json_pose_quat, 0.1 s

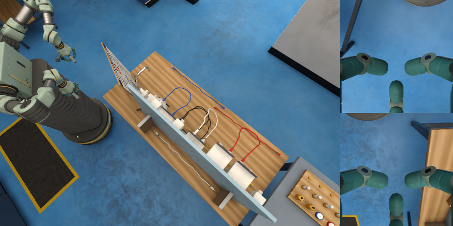R 340 -145 255, 0 0 -100, 100 0 0, 24, tips 0 -20 133, 17 10 132, -18 10 132. L 340 155 256, 0 0 -100, -100 0 0, 24, tips 0 20 133, 17 -10 132, -18 -10 132. Base. Camera 906 -821 1301, 3 33 -94, 97 -25 -5
{"right": {"position": [0.340, -0.145, 0.255], "rotation": [0.000, 0.708, 0.706, -0.003], "gripper": 0.024, "thumb": [0.000, -0.020, 0.133], "index": [0.017, 0.010, 0.132], "middle": [-0.018, 0.010, 0.132]}, "left": {"position": [0.340, 0.155, 0.256], "rotation": [0.001, -0.707, 0.707, -0.001], "gripper": 0.024, "thumb": [0.000, 0.020, 0.133], "index": [0.017, -0.010, 0.132], "middle": [-0.018, -0.010, 0.132]}, "base": [0.000, 0.000, 0.000]}

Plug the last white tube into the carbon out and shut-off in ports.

{"right": {"position": [0.340, -0.146, 0.255]}, "left": {"position": [0.341, 0.155, 0.256], "thumb": [0.000, 0.021, 0.133], "middle": [-0.017, -0.010, 0.132]}, "base": [0.002, -0.059, 0.082]}
